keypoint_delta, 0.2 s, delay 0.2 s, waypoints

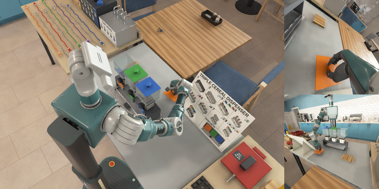R 221 1262 920, 0 100 0, -22 0 98, 17, tips 15 29 124, 24 60 125, 7 63 126, -9 41 58, -21 40 52. Base. Camera 1320, 0 82 58, 100 0 0

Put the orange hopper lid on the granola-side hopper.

R499483499498499517505499487t500510498i499496499m500493497r500500499l500500499 B500500500
